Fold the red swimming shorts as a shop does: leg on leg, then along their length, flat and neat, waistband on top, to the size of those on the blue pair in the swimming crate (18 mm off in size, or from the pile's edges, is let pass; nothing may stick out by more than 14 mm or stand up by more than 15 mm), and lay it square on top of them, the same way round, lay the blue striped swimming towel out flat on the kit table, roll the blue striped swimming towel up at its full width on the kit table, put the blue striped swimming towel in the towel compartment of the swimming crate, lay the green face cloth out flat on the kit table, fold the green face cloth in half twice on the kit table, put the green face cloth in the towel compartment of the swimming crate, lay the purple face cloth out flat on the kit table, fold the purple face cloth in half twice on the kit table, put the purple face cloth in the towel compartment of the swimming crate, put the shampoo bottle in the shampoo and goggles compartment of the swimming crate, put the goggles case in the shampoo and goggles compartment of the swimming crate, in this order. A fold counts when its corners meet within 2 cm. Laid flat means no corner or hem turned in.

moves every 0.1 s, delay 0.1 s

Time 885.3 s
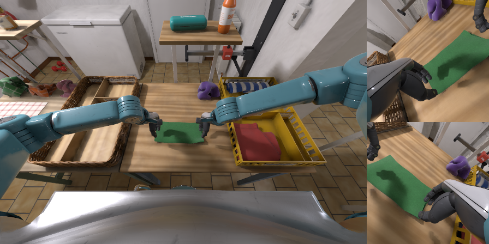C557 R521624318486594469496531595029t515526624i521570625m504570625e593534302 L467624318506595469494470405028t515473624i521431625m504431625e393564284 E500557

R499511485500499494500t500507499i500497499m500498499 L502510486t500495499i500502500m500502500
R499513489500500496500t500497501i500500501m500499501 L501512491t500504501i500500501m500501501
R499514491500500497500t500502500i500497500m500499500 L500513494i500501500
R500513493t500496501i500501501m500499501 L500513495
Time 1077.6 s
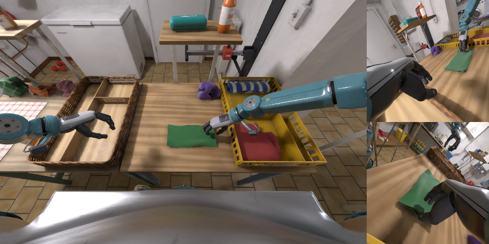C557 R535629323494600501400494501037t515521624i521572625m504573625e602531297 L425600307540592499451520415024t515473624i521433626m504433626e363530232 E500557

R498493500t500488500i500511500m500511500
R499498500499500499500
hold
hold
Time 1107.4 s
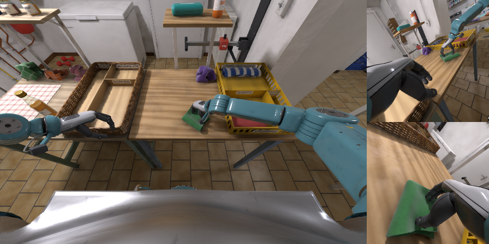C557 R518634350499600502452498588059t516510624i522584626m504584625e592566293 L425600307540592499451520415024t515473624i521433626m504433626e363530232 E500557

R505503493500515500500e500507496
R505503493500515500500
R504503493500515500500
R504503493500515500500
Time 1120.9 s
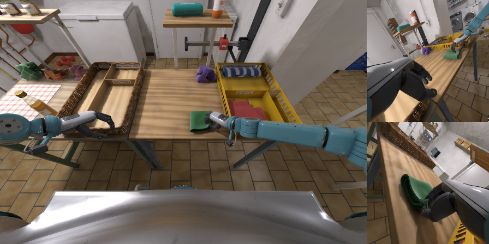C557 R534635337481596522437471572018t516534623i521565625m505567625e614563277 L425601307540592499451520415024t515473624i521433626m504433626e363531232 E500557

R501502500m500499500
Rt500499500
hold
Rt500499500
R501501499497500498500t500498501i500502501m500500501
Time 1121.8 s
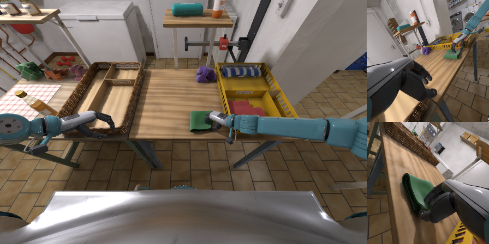C557 R535635337487598514435481573031t515524624i521570625m505571625e613558281 L425601307540592499451520415024t515473624i521433626m504433626e363531232 E500557

R502498499493499494500t500497500i501504501m499502500
R502494498t500494500i501509500m500506499
R502490498500500499500t500498500i501504500m500502500
R502487498502500501500t500495500i500508499m500506499
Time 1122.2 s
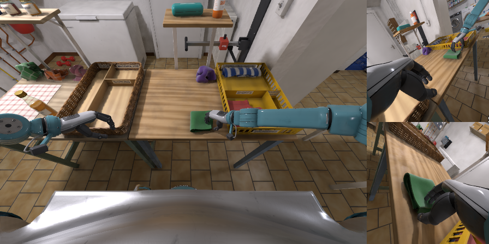C557 R536633336493600507433490574042t515519624i521576626m504576625e611551286 L425601307540592499451520415024t515473624i521433626m504433626e363531232 E500557

R501486497503501502500t500497500i500502500m500502500
R502488495504507503500t500494500i499503500m500504500
R504491492506512503500t500496500i499500500m500501500
R508493489507515503500t500495500i500503500m500503500e512517477
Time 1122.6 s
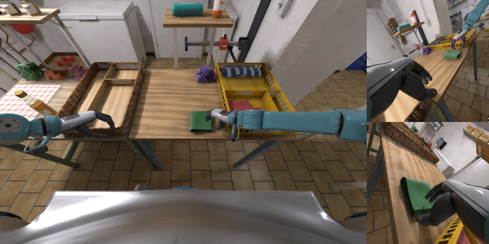C557 R537628334491599513439484577051t515514625i521581625m504580625e615551282 L425601307540592499451520415024t515473624i521433626m504433626e363531232 E500557

R510494487508516504500t500498500i500501500e511515477
R510494486508516504500t500496500i500504500m500504500
R510495485507516503500i500502500m500502500
R509496486507516503500t500495500i500505500m500505500
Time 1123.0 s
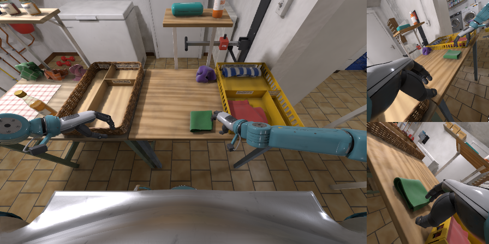C557 R541625328491596527462472588059t515510625i521584625m504584625e620559270 L425600307540592499451520415024t515473624i521433626m504433626e363530232 E500557

R509497487507516503500t500498500i500502500m500502500
R506498490507515503500t500495500i500505500m500505500
R504499493507514503500
R501500496505509502500
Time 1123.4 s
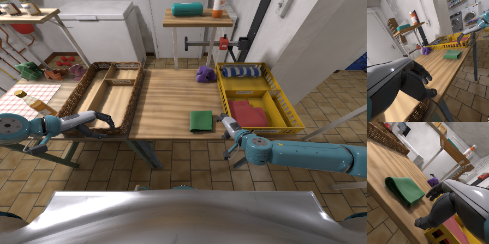C557 R544623325493593537481462591067t515506625i521588626m504588625e620563266 L425600307540592499451520415024t515473624i521433626m504433626e363530232 E500557

hold
hold
R486501520494502499500t501502500i500498500m500497500
R472501538489504499500i500499500m500499500e470506541
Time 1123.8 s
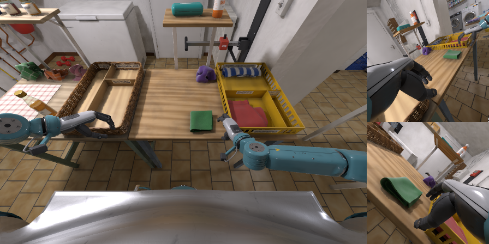C557 R544624325494592539487460591071t515504625i521590625m504590625e619566265 L425600307540592499451520415024t515473624i521433626m504433626e363530232 E500557

R466500544486505499500t501507500i500496500m500497500
R470500539486505499500t500504500i500496500m500496500
R475500533487504499500t500508500i500491500m500490500
R479500528487504499500i500488500m500493500
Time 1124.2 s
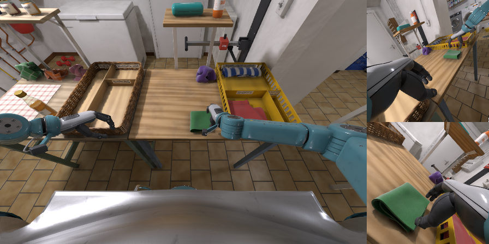C557 R531624341498598521493479597061t516509625i521585625m504585625e605569282 L425600307540592499451520415024t515473624i521433626m504433626e363530232 E500557

R484501521487505499500t500510500i500489500m500490500
R489503514488504499500t500503500i500495500m500495500
R494507507492502500500t500503500i500498500m500495500e487497510
R497511504t500499500i500499500m501500500e493500504
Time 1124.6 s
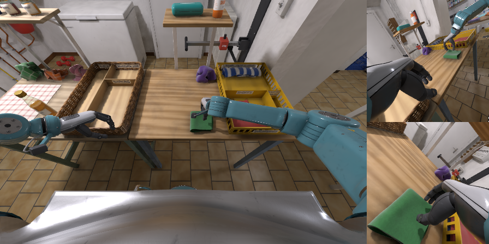C557 R525625349500600503499497600042t516517625i521574626m504575625e593567292 L425600307540592499451520415024t515473624i521433626m504433626e363530232 E500557

R499515501t500504499i500496499m500499500
R499516500t500502500i500499500m500499500
R500514500t500503500i500498500
R500511500t500508499i500495499m500497499
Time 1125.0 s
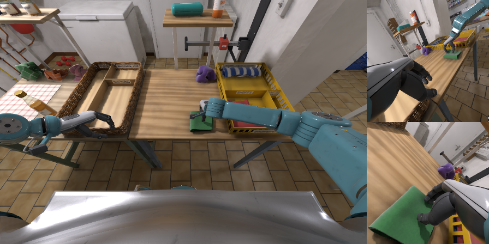C557 R524631349500600502499498600038t516519624i521572625m504574625e590569292 L425600307540592499451520415024t515473624i521433626m504433626e363530232 E500557

R501508500t499501500i500501500m500499500
R501506500i500503500
Ri500505501m500501501
Rt499498501m500501501
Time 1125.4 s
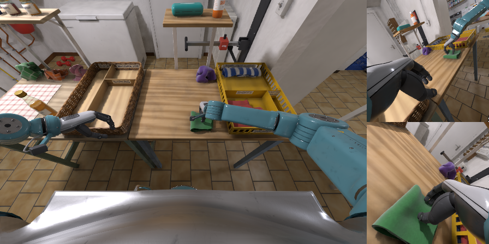C557 R524634349500600502499498600035t515522624i521572625m504572625e590570292 L425600307540592499451520415024t515473624i521433626m504433626e363530232 E500557

R500502498t499498500
R500502495t499497500
R501502491m500501500
R501502487
R501503483t500496501
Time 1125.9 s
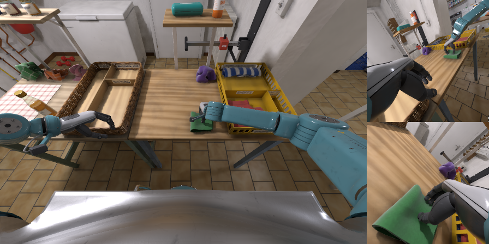C557 R524634348499600502499498600037t515522624i521574626m504574626e590570291 L425600307540592499451520415024t515473624i521433626m504433626e363530232 E500557

R500503481
R500503479i501500500
R500502478t500496500e506502495
R501502478i501499499e505501496
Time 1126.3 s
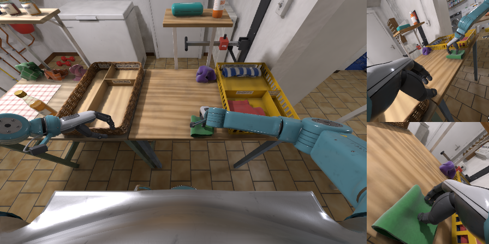C557 R524634341499600503499497600038t515521625i521574626m504574625e593572289 L425600307540592499451520415024t515473624i521433626m504433626e363530232 E500557

R500503480
R500503482i500499500
R500502484
R501502488t501496501i499500500
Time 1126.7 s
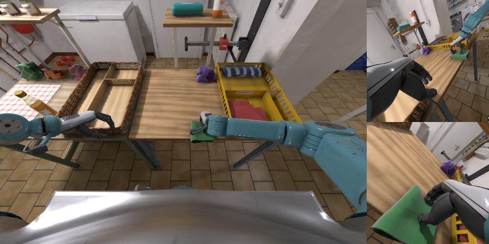C557 R524634333499600503499497600038t515520624i522574625m504574625e595573287 L425600307540592499451520415024t515473624i521433626m504433626e363530232 E500557

R501503492
R500503495
R500502497
R500499498t500497500m500499500
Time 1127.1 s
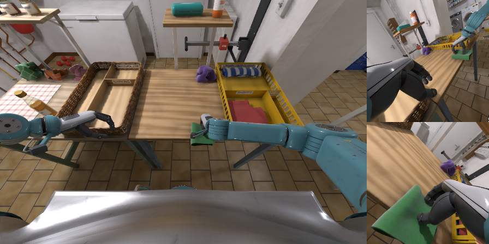C557 R524634330500600503499497600039t515520625i521574625m504574625e595573286 L425600307540592499451520415024t515473624i521433626m504433626e363530232 E500557

R500495498
R500491498
R500487499501500500500t500495500i500503500m500504500
R501484496505500500500i500505500m500505500
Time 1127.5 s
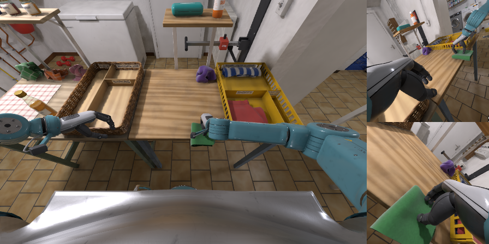C557 R524632329500600502499498600040t515518625i521574625m504573625e596573286 L425600307540592499451520415024t515473624i521433626m504433626e363530232 E500557

R503483492510500500500t500499500i500503500m500504500
R505484485513500500500t500496500i500506500m500507500e509500493
R505484480514500500500t500499500i500503500m500503500
R506487479513501500500t500493500i500507500m500507500
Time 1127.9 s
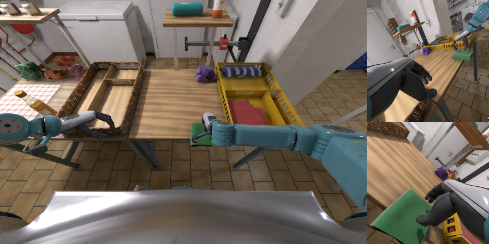C557 R526625326499599515499485599049t515514625i521578625m504579625e599572284 L425600307540592499451520415024t515473624i521433626m504433626e363530232 E500557

R505492479513501500500t500498500i500502500m500502500
R504498479513500499500t500493500i500506500m500506500
R503504479514500499500t500498500i500502500m500502500
R503510478514500500500t500493500i500507500m500507500
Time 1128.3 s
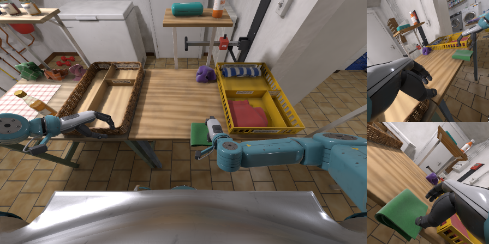C557 R528620318500594534499466594060t515509625i521584625m504584625e601576279 L425600307540592499451520415024t515473624i521433626m504433626e363530232 E500557

R503513477514500500500t500498500i500502500m500502500e498514485
R503514479514500500500t500493500i500507500m500507500
R502513481515500500500t500497500i500503500m500503500
R502511485514500500500t500492500i500508500m500508500
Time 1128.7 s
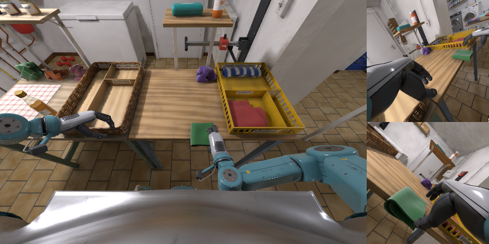C557 R529625309499585552500448585071t515504625i521590625m504590625e601582272 L425600307540592499451520415024t515473624i521433626m504433626e363530232 E500557

R501508489513500500500i500505500
R500504495508500500500m500504500
hold
R500500500
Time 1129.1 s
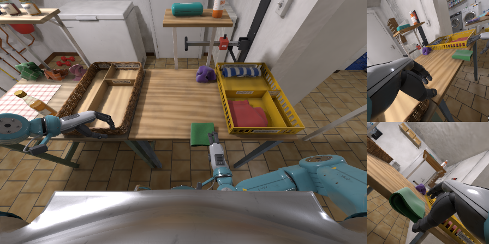C557 R530628305499575567500433575086t515496625i521597625m504597625e599587267 L425600307540592499451520415024t515473624i521433626m504433626e363530232 E500557

hold
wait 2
R498510504502500500500i500501500m500501500
R496519507503500500500t500499500i500502500
R496521509503500500500m500501500
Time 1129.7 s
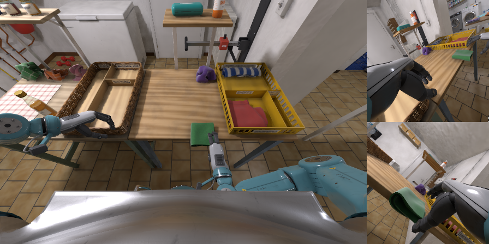C557 R529631306499573568500432573087t515496625i521597625m504598626e597588267 L425600307540592499451520415024t515473624i521433626m504433626e363530232 E500557

R497518510503500500500t500499500i500501500m500502500
R497514511503500500500
R498511513503500500500
R499508516
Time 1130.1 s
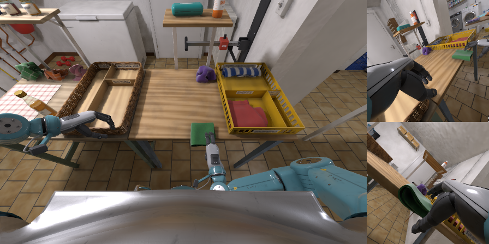C557 R528637310500570571500429570089t515495625i521599625m504599626e594590267 L425600307540592499451520415024t515473624i521433626m504433626e363530232 E500557

R500505520
R500503523
R500502524
R500501520
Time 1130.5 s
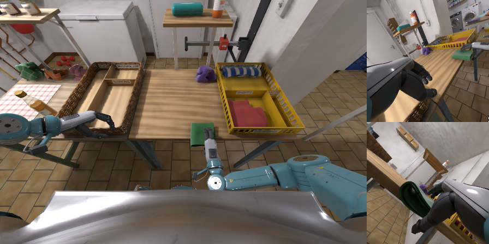C557 R527640318499569572500428569090t515495625i521599625m504600626e592590269 L425600307540592499451520415024t515473624i521433626m504433626e363530232 E500557

R500500514t501502500i500497500m500498500
R500498506501500500500m500499500e499497506
R500495501502500500500t500507501i500495501m500498500
R500492498502500500500t500503500i500497500m500496500
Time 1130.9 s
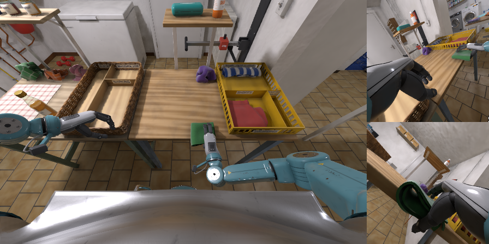C557 R528640324500569572500428569086t515496625i521596625m504598626e591589271 L425600307540592499451520415024t515473624i521433626m504433626e363530232 E500557

R500488497502500500500t500503500i500495500m500495500
R500486496503500500500t500501499m500495500
R500486496t500502500i500496500m500495500
R500487496502500500500t500503500i500496500m500495500
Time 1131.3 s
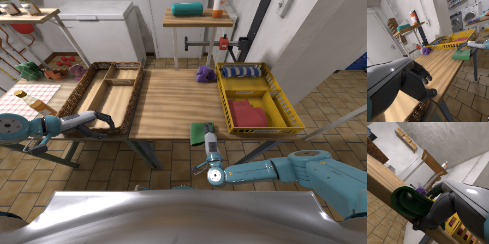C557 R527635323499567575500425567077t515500625i521591625m504594625e593588272 L425600307540592499451520415024t515473624i521433626m504433626e363530232 E500557

R501488497503500500500t500506500i500495500m500495500
R500490497504500500500t500509500i500496500m500495500
R500492497504500500500t500510500i500495500m500493500
R500494498504500500500t500510500i500495500m500495500
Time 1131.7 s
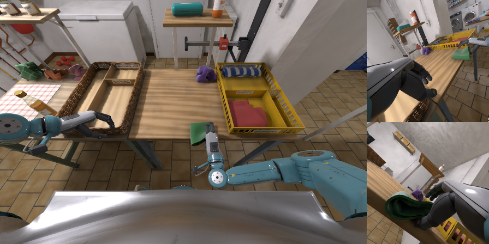C557 R528630322499564577500423564065t515506625i521586625m504587625e594587271 L425600307540592499451520415024t515473624i521433626m504433626e363530232 E500557

R500495498504500500500t500509500i500493500m500493500
R499496498504500500500t500508500i500494500
R499497498504500500500t500503500i500495500m500495500
Rt500503500i500495500m500495500
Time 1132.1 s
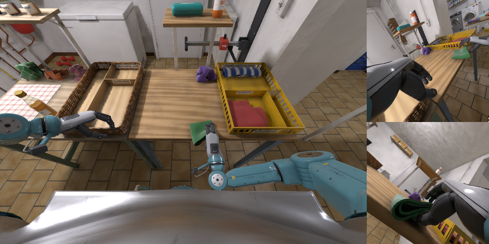C557 R527627321499559581500419559047t515517625i521579626m504580626e594588271 L425600307540592499451520415024t515473624i521433626m504433626e363530232 E500557

Rt500500499i500499500m500499500
Rt500505499i500496499m500498499
Rt500501500i500498500m500497500
Rt500504500i500497500m500498500
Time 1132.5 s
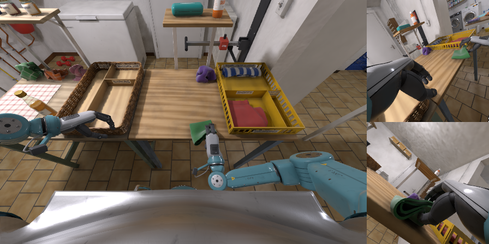C557 R527627321499557582500418557041t515520624i521575625m504576625e593588271 L425600307540592499451520415024t515473624i521433626m504433626e363530232 E500557

Rt500509498i500494499m500496499
Rt500499500i500501500m500499500
Ri500502500
hold
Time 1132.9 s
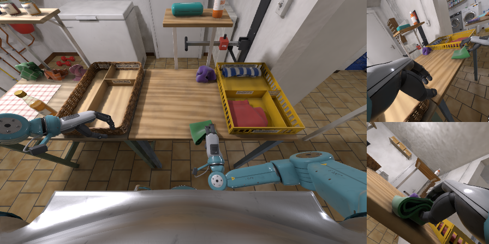C557 R527627321499557582500418557030t515526623i521570625m504572625e593588271 L425600307540592499451520415024t515473624i521433626m504433626e363530232 E500557

hold
hold
hold
hold
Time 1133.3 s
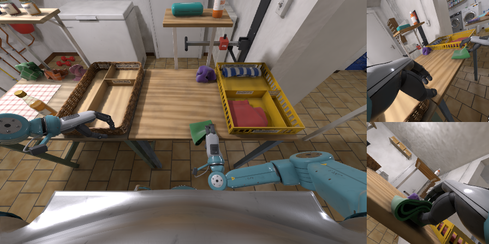C557 R527627321499557582500418557038t515520624i521573625m504573625e593588271 L425600307540592499451520415024t515473624i521433626m504433626e363530232 E500557

R501501501496500500500t500503500i500499500m500498500
R501503502492500500500t500502500i500500501m500499500e504495505
R500503502491500500500t500507499i500497500m500498500
R500503501491500500500t500504500i500496500m500495500
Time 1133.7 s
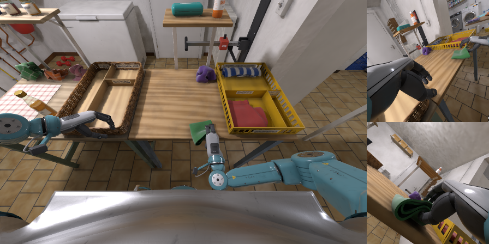C557 R528627321499562579500421562035t515522624i521573625m504572625e594587271 L425600307540592499451520415024t515473624i521433626m504433626e363530232 E500557

R500502499493500500500t500504500i500494500
R500502499496500500500t500503500i500495500m500495500
R500502499498500500500t500503500i500495500m500495500
R500502499498500500500t500503500i500494500m500495500
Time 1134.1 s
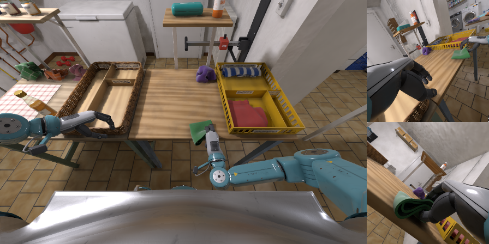C557 R528629321499569572500428569025t515527624i521567626m504567625e596586272 L425600307540592499451520415024t515473624i521433626m504433626e363530232 E500557

Rt500503500m500496500
Rt500504500
Rt500501500
Rt500506498i500494498m500497499
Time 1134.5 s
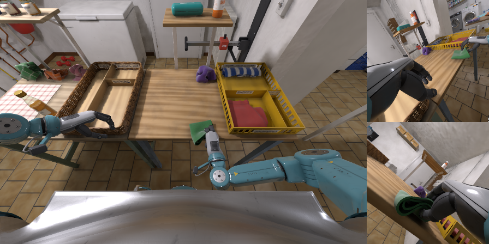C557 R528629320499571571500429571017t516530624i521562626m504562625e596586272 L425600307540592499451520415024t515473624i521433626m504433626e363530231 E500557

Rt500511497i500491497m500495498
Rt501512496i500491497
hold
hold
hold
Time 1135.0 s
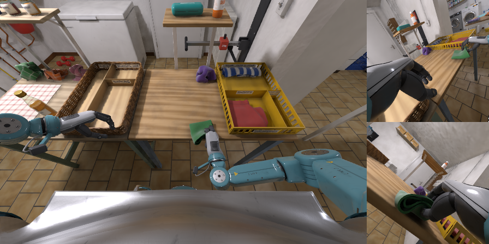C557 R528629320499570571500429570010t516534623i521558625m504559624e596586272 L425600307540592499451520415024t515473624i521433626m504433626e363530231 E500557

hold
hold
Rm500497499
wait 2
R500486503498500500500
R500473507496500500500
R500469509496500500500e509485510
R500472508496500500500e507486511
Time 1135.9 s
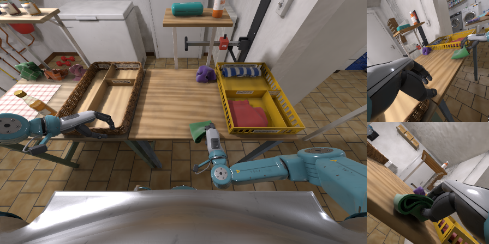C557 R527624322499572569500431572010t516533623i521558625m504559624e598584273 L425600307540592499451520415024t515473624i521433626m504433626e363530231 E500557

R500474507496500500500e506487509
R500477507496500500500e505489508
R500480506497500500500
R500482505497500500500
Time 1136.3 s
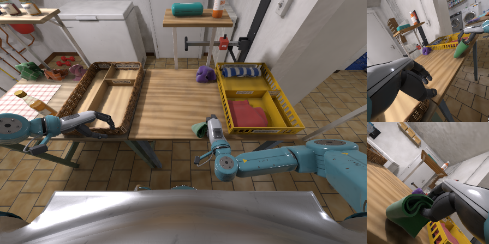C557 R527613325499576564500436576010t516533623i521558625m504559624e600578277 L425600307540592499451520415024t515473624i521433626m504433626e363530232 E500557

R500485504496500500500
R501489504496500500500
R501492503496500500500
R500495502496500500500
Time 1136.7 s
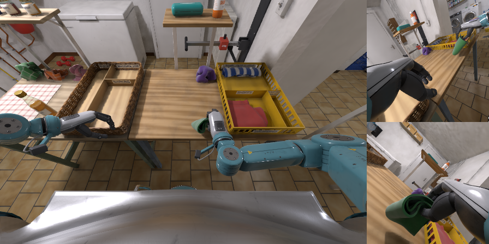C557 R528607326499580560500440580010t516533623i521558624m504558624e601575279 L425600307540592499451520415024t515473624i521433626m504433626e363530232 E500557

hold
R499499500
hold
hold
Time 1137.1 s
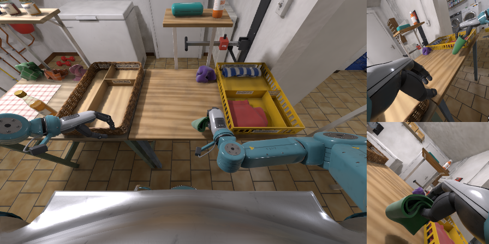C557 R527606327499582557500443582010t516533623i521558624m504558624e601574280 L425600307540592499451520415024t515473624i521433626m504433626e363530232 E500557

hold
hold
hold
R511489508499500500500
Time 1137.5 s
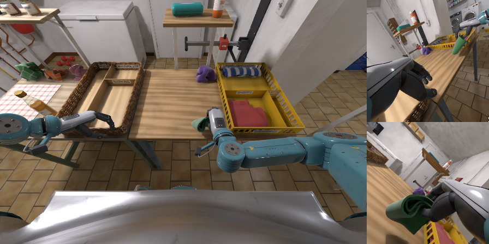C557 R527606327499582557500443582010t516533623i521558624m504558624e601574280 L425600307540592499451520415024t515473624i521433626m504433626e363530232 E500557

R522479516498500500500
R525475519498500500500e524471499
R523477517497500500500e521473499
R519480514e518477497
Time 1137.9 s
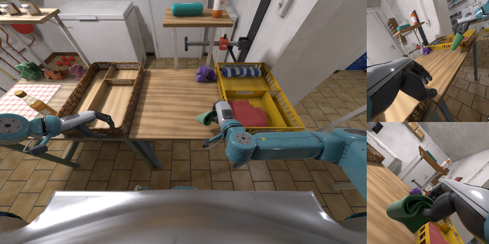C557 R534599332499583556500444583010t516533623i521558624m504558624e608567279 L425600307540592499451520415024t515473624i521433626m504433626e363530232 E500557

R517483512498500500500t500510497
R514485510498500500500
R511489509497500500500
R507492506497500500500
